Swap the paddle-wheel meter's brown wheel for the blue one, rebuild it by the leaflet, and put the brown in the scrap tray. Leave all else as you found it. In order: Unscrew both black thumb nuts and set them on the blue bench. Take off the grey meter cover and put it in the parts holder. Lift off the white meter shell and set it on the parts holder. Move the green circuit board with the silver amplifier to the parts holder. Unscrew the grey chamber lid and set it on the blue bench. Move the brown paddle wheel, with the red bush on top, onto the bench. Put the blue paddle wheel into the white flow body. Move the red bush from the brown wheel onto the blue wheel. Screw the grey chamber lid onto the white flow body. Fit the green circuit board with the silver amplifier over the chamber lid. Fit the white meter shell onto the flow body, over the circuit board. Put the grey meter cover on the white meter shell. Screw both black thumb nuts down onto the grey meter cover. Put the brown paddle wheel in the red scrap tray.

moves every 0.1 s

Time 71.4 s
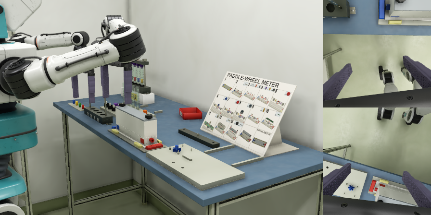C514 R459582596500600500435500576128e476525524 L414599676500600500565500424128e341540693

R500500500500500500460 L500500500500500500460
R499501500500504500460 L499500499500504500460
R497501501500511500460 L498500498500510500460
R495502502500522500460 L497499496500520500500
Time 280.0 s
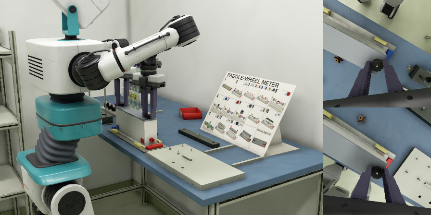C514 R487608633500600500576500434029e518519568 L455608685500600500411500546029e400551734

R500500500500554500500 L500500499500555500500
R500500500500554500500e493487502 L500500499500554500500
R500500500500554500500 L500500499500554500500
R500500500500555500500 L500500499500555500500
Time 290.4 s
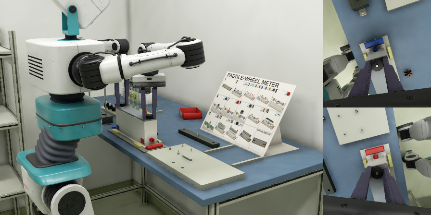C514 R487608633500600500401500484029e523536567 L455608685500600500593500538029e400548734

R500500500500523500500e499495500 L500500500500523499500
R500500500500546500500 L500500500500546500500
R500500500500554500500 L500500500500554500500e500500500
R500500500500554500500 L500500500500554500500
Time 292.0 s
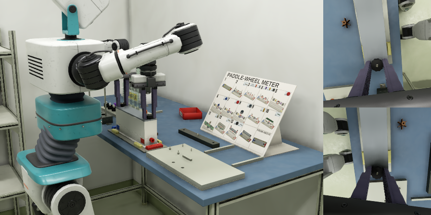C514 R487608633500600500597500523029e520524567 L455608685500600500410500456029e399551734

R500500500500555500500 L500500499500554500500
R500500500500555500500 L500500499500555500500
R500500500501554500500e496490500 L500500499500555500500e501499500
R500500500501554500500 L500500499500555500500
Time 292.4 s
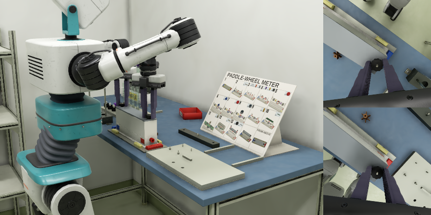C514 R487608633500600500582500443029e518520568 L456608685500600500407500537029e399552734

R500500500500555500500 L500500499500555500500
R500500500500555500500e494487501 L500500499500555500500
R500500500501556500500 L499500499500555500500
R500500500500556500500 L500500499500555500500
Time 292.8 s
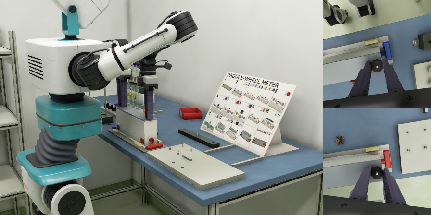C514 R487608633500600500514500401030e516515568 L455608685500600500464500593029e400553734

R500499500500556500500 L500500499500556500500e500499500
R501499500500552500500 L501500499500553500500
R500500500500536500500 L501500499500536500500
R500500501500517500500 L501500499499518500500
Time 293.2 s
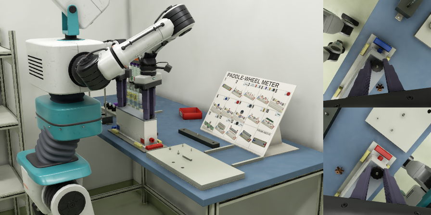C514 R487608633500600500446500416029e513510569 L455608685500600501533499594029e400553734

R500500501500506500500
hold
hold
R501500500500506500500e497495500
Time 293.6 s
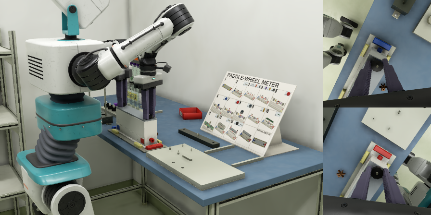C514 R487608633500600500442500419029e513510570 L456608685500600500538500593028e400553734

R501500500501512500500
R500500501501514500500
R500500501500514500500 L500500499500501500500
R501500500500509500500
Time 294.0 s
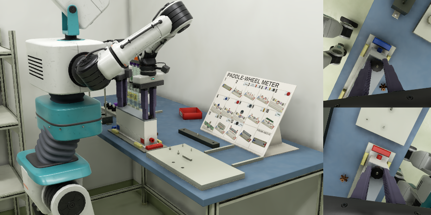C514 R487608633500600500428500430029e512508570 L456608685500600500538500592028e400553734

R501500500500504500500
hold
hold
R501499500500501500515 L500500499500501500516
hold
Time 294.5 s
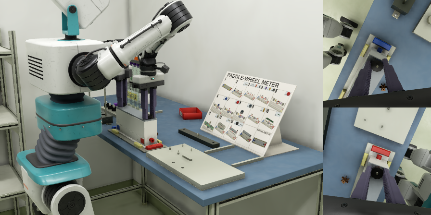C514 R487608633500600500427500432029e512508570 L456608685500600500538500592028e400553734

hold
hold
hold
hold
hold
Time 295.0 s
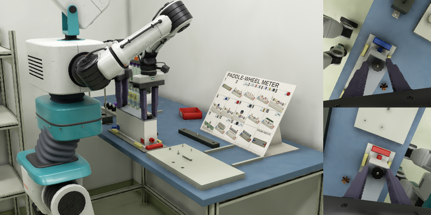C514 R487608633500600500426500433044e512508570 L456608685500600500539500592044e400553734

L500499500
R499496500 L500495500
R499489500 L500489500
R501478497 L502486500500495500500
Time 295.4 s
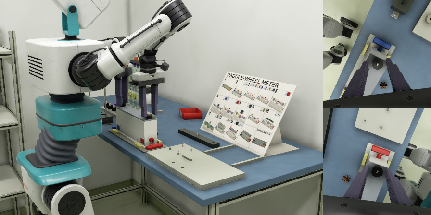C514 R487604633500600500426500433044e511507569 L456605685500600500538500592044e400552734

R501466492 L507487500500488500500
R502461482 L514491500500479500500
R503464469 L521497501500468500500
R504469461 L526501501500461500500
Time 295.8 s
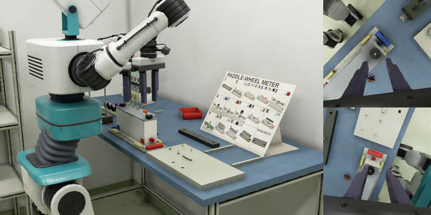C514 R488588623500600501426500433044e509503555 L463602685500600500499500600044e405550732

R505472460 L528502501500458500500
R504478467 L529502501500456499500
R502485478e496502484 L529503501500455499500e519494492
R501492487e496500487 L527505500500455500500
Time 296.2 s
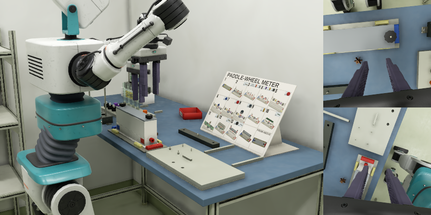C514 R489579610500600500426500432044e507504538 L476603685500600500437500577044e414549729

L524507497501456499500
L520510491501456499486
L517514486500455499500
L514517484500455499500e516506490
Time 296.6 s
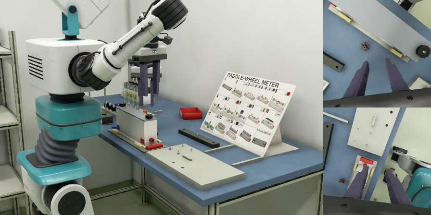C514 R489579609500600500426500433044e506503536 L484609681500600500402500519031e423551724

L513517484500456500500e515504490
L514516484500457500500
L513516484500458499500
L511518486500464499500
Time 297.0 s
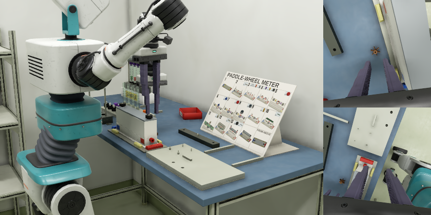C514 R489579609500600500426500433044e506503536 L490616673500600500410500456030e430554719

L507522491500474500500
L504523495500485500500
L502521498500494499500
L500514500
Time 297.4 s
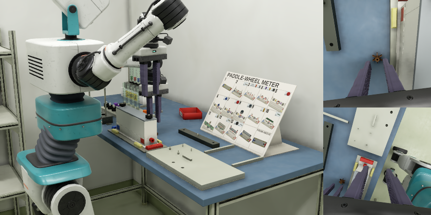C514 R489579609500600500426500433044e506503537 L491625672500600501421500439030e432559717

hold
L500501500
hold
hold
L500504500
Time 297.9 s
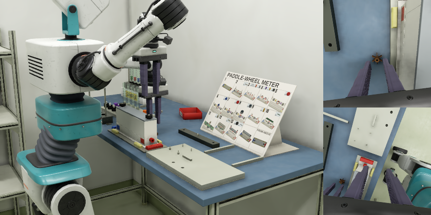C514 R489579609500600500426500433044e506503536 L491626671500600501420501439030e431560717

L500509500
L501513500
L501515500
L500513500499500500500e499504500
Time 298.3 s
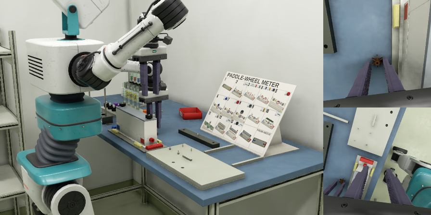C514 R489579609500600500426500433044e506503536 L492632671500600500420500440030e431562716

L500510500e500501500
hold
hold
L500500500500500500478
hold
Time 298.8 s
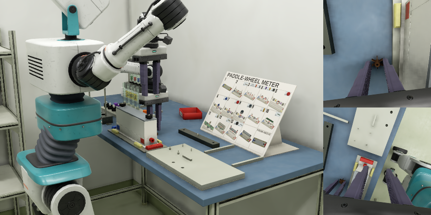C514 R489579609500600500426500433044e506503536 L492634671500600500420500440030e431563716

L500501500
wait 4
L500500500500500500496
hold
hold
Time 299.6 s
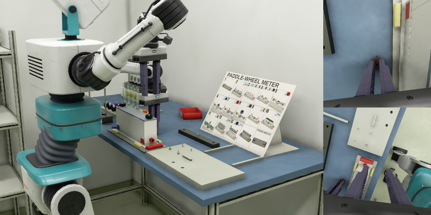C514 R489579609500600500426500433044e506503536 L492634671500600500420500440012e431563716

L500494500500497500500
L500485500500493500500
L500473501500487500500
L502466504500481500500
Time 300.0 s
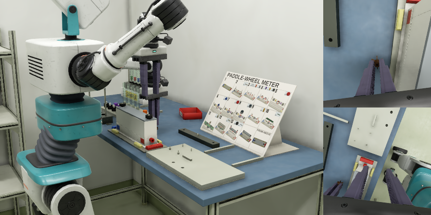C514 R489579609500600500426500433044e506503536 L492626672501600500431500428012e431560717

L507469512498478498500
L513476521496478495500
L520487531495479492500
L525496539495480490500
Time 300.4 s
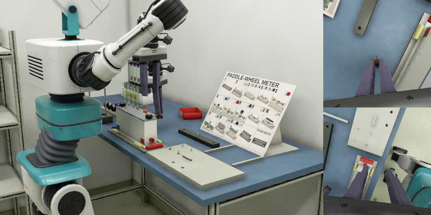C514 R489579609500600500426500433044e506503536 L499617683510599495458500409012e427557721

L527501543496481489500
L527502543497482489500e485504509
L528501543498482488500e489501507
L528501544499481488500
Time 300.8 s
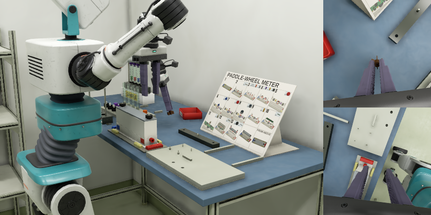C514 R489579609500600500426500433044e506503536 L511617702528596496486500401012e421559725

L527501545500481488500
L527501545500481488500
L527501545501481487500
L527500546503481488500
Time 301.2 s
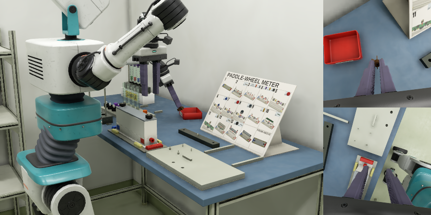C514 R489579609500600500426500433044e506503536 L523618722544589506515499401012e419562725

L526500546503481488500
L526500545504482488500e507502496
L524500543505483489500
L521499538505485491500
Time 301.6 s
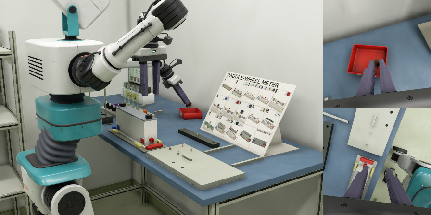C514 R489579609500600500426500433044e506504536 L534618742554581524541500409012e422563723

L516499527504489493500
L511500516503493495500
L505500507501496498500
L501500502
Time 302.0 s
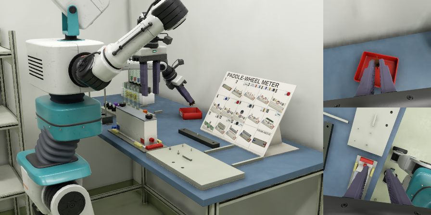C514 R489579609500600500426500433044e506504536 L538618748556577532550500413012e426564721

hold
hold
L498506500
L496512500
L495516501
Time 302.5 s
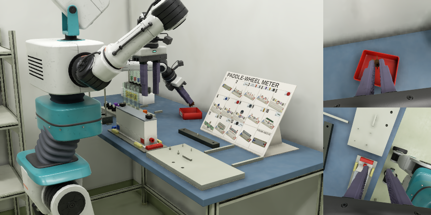C514 R489579609500600500426500433044e506504536 L537621748555577532550500413012e425565721

L496517501
L498518500
L499517500
L500514500
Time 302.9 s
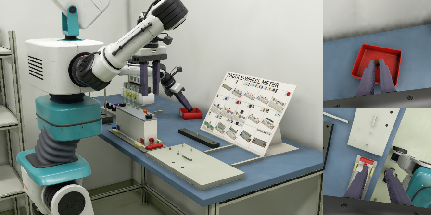C514 R489579609500600500426500433044e506504536 L536628749556577532550500413012e424569720

L499512500501500500516
L500507500
L501503500
L500501500
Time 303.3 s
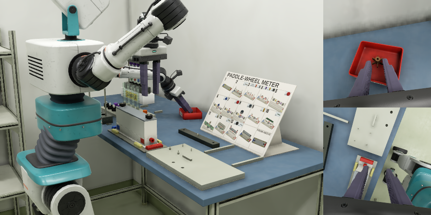C514 R489579609500600500426500433044e506504536 L536632749556577532550501413028e424571720

hold
hold
hold
hold
L501493500
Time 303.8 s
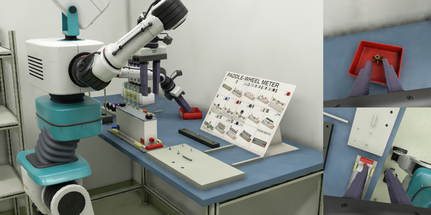C514 R489579609500600500426500433044e506504536 L536632749555577532550501413028e424571720

L502485499
L502473498499500500500e500484504
L499463496499500501500
L490458491498500504500
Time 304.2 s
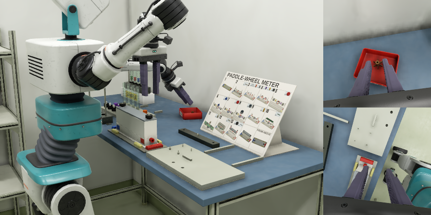C514 R489579609500600500426500433044e506503536 L536618747555578531550500413028e424565721

L482458487496500506522
L476460485496500507500
L472463483496500507500
L472465484496500507500
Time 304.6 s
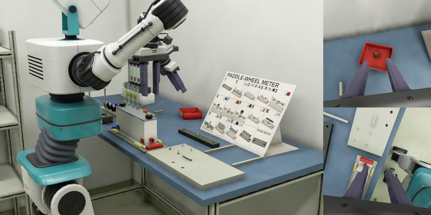C514 R489579609500600500426500433044e506503536 L525601741547584527550500413050e419556726

L475469486496500507500e493480505
L482477489496500506500e496483503
L489486493
L495494497499500502500
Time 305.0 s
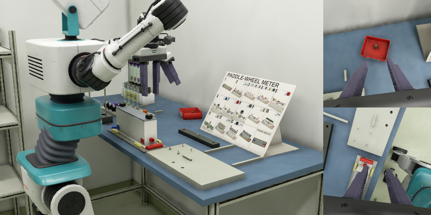C514 R489579609500600500426500433044e506504536 L518592736541588524550500413050e417550727

L498498499
hold
hold
hold
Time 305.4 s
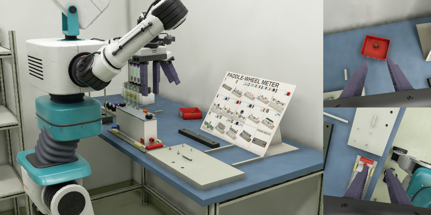C514 R489579609500600500426500433044e506504536 L517591736541588524550500413050e417549727

hold
hold
hold
hold
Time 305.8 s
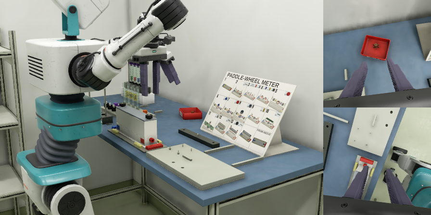C514 R489579609500600500426500433044e506504536 L517591736541588523550500413050e417549727

done
